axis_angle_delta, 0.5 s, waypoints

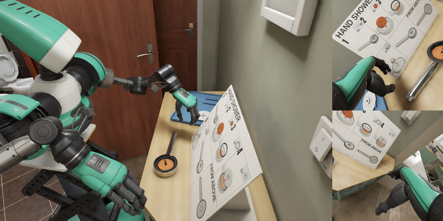R 376 -330 192, 0 0 -100, 99 -14 0, 96, tips 15 -12 123, 21 106 124, 4 106 125, -13 107 122, -28 104 102. L 513 112 102, 0 -1 -100, -90 44 0, 36, tips 15 -21 125, 23 -73 126, 7 -72 125, -10 -40 66, -21 -39 60. Base. Camera 558 -614 611, -15 83 -53, 99 13 -8

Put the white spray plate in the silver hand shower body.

right position: 0.0 0.0 0.0; rotation: -0.97 0.25 -0.07 0.1; thumb: 0.0 0.0 0.0
left position: 4.6 10.6 -0.7; rotation: 0.04 0.03 1.00 6.5; gripper: 3.6; thumb: 0.0 0.0 0.0; index: 0.0 0.0 0.0; middle: 0.0 0.0 0.0; ring: 0.0 0.0 -0.1; little: 0.0 0.0 0.0
base: 0.0 0.0 0.0
